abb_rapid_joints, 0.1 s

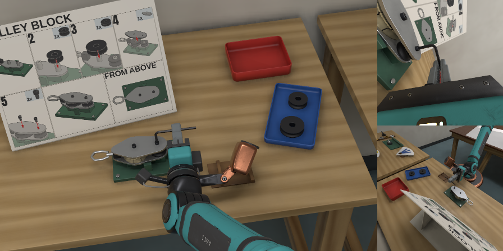R joints 45 -3 130 -148 42 -115, 489 -545 938, 40 -91 0, 0 0 100, 4. Base. Camera 154 231 1877, 25 -63 -74, -95 -30 -6
MoveAbsJ [45.3,-3.0,130.3,-148.0,42.4,-114.8], vmax, fine, tool0;
g_MoveTo 4.5;
Set_base [0.0,0.0,0.0];

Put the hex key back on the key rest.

MoveAbsJ [42.2,-2.9,128.9,-137.4,44.8,-123.1], vmax, fine, tool0;
g_MoveTo 0.1;
Set_base [-0.1,0.0,0.0];
